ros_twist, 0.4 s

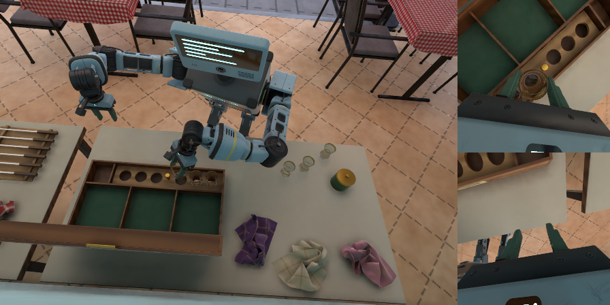R 492 -391 203, 0 0 -100, 29 -96 0, 50. L 581 -41 146, 33 -26 -91, -62 -79 0, 52. Base. Camera 926 247 1022, -49 -12 -86, -34 94 6

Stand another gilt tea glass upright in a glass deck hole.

right_twist: {linear: {x: 0.000, y: 0.000, z: 0.000}, angular: {x: 0.00, y: 0.00, z: 0.00}}
right_gripper: {position: 0.050}
left_twist: {linear: {x: 0.001, y: 0.002, z: -0.043}, angular: {x: 0.01, y: 0.00, z: -0.02}}
left_gripper: {position: 0.049}
cmd_vel: {linear: {x: 0.000, y: 0.000}, angular: {z: 0.000}}
